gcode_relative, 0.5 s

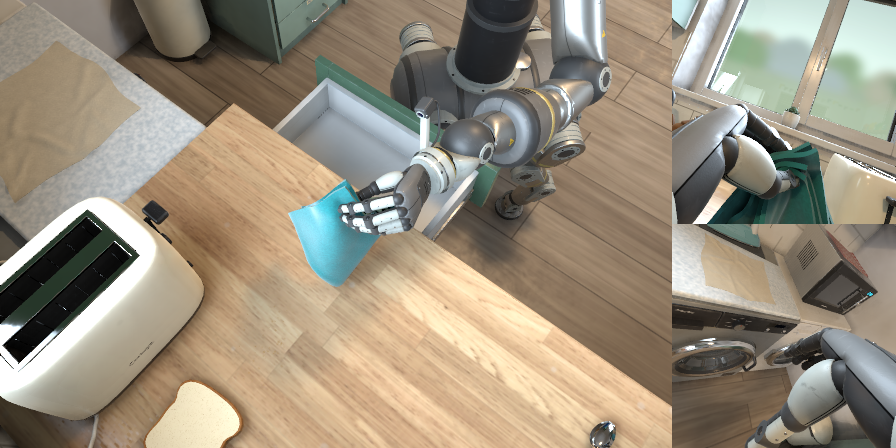R 550 23 1115, 1 0 -100, 100 0 1, 81, tips 13 -10 103, 18 89 104, 3 89 105, -11 90 102, -24 88 86. L 458 654 1095, 98 8 -19, -2 -87 -49, 6, tips 8 -26 105, 17 -45 106, 3 -45 107, -11 -40 103, -23 -40 92. Camera 481 965 1696, -1 -43 -90, -99 9 -4

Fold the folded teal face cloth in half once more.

T2 G91 G1 X-1.6 Y-12.7 Z-28.2 A1.1 B-0.1 C0.3 S0.0
